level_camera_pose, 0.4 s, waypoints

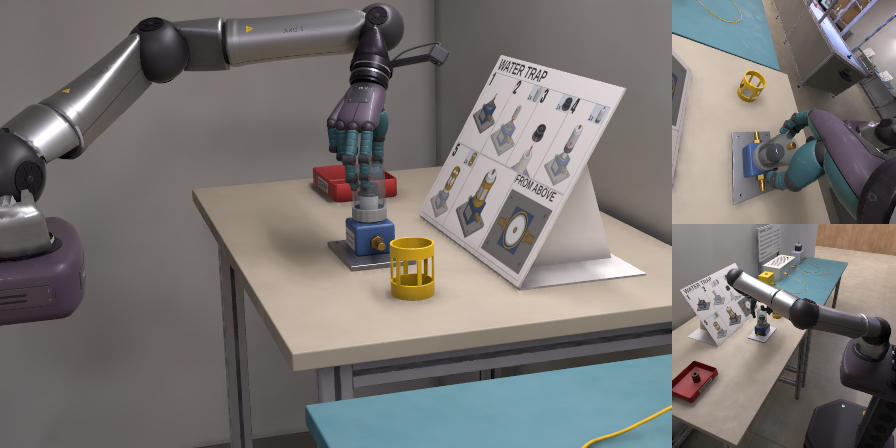R 36 370 1630, 0 100 0, -35 0 -94, 62, tips 15 8 124, 24 86 126, 6 86 126, -10 40 66, -21 39 60. Base. Camera 494, -1 26 96, 100 3 0
R509593658500600500465500406062t500500500i500500500m500500500r500500500l500500500 B500500500

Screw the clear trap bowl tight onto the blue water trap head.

R509593658500600500504500400062i501500500r500501500
